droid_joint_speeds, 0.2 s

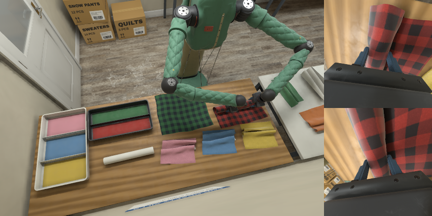R joints 80 25 -97 99 -89 83 -17, 690 27 38, -23 0 -97, 97 1 -23, 51. L joints 72 51 -88 106 86 -90 147, 688 246 39, -23 0 -97, 97 1 -23, 51. Torso joints 688. Base. Camera 1164 -614 1272, -42 9 -90, 20 98 1

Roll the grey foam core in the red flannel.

[-0.07, -0.10, 0.09, -0.38, 0.57, 0.30, -0.31, 0.58, 0.08, -0.17, -0.09, -0.38, 0.55, -0.32, -0.20, 0.58, -0.005, 0.000, 0.000, 0.00]
